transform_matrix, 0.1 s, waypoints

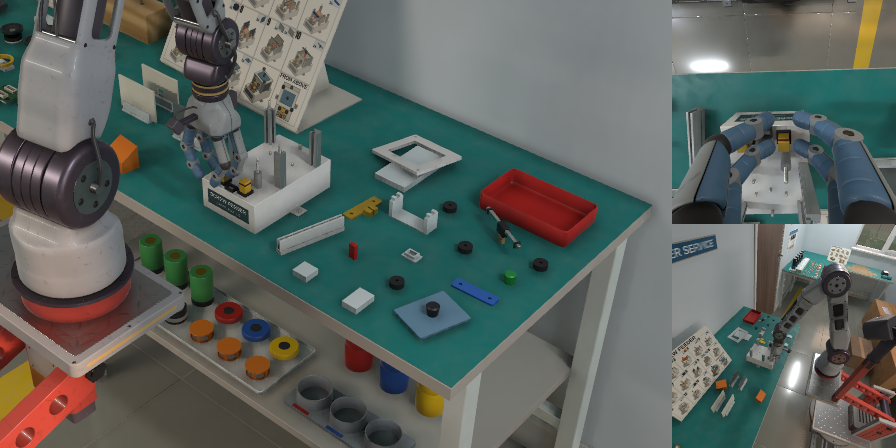R 647 60 92, 0 0 -100, 2 100 0, 19, tips 18 -18 147, 18 18 147, -18 18 147, -18 -18 147. Base. Camera -389 -1053 1100, 62 51 -59, 64 -76 2
matrix: -1.000 0.015 0.001 0.647 0.015 1.000 -0.001 0.060 -0.001 -0.001 -1.000 0.092; gripper: 0.019; thumb: 0.018 -0.018 0.147; index: 0.018 0.018 0.147; middle: -0.018 0.018 0.147; ring: -0.018 -0.018 0.147
base: 0.000 0.000 0.000

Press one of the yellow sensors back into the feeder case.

matrix: -1.000 0.015 0.000 0.647 0.015 1.000 -0.008 0.061 -0.001 -0.008 -1.000 0.086; thumb: 0.018 -0.017 0.147; middle: -0.018 0.019 0.146; ring: -0.018 -0.019 0.147
